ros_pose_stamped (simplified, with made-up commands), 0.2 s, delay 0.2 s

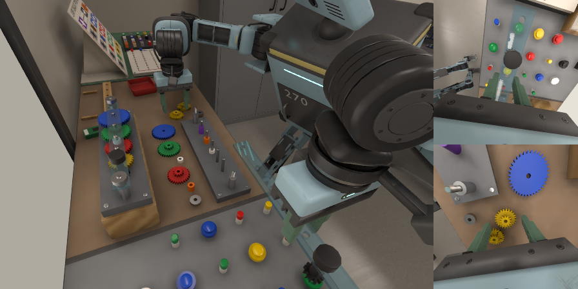R 449 -295 41, 0 0 -100, 96 -29 0, 65. L 570 255 172, 0 0 -100, 96 -30 0, 29. Base. Camera 771 291 458, -50 -56 -66, -77 63 5
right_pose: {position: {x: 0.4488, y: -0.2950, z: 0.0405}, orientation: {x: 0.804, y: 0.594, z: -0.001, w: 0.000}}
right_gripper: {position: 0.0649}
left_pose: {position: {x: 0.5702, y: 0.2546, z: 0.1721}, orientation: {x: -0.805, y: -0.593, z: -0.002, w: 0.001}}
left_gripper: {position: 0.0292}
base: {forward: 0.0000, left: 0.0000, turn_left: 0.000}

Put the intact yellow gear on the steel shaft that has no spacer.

right_pose: {position: {x: 0.4479, y: -0.2958, z: 0.0156}, orientation: {x: 0.804, y: 0.594, z: -0.001, w: 0.000}}
left_pose: {position: {x: 0.5700, y: 0.2544, z: 0.1721}, orientation: {x: -0.805, y: -0.593, z: -0.002, w: 0.001}}
left_gripper: {position: 0.0177}
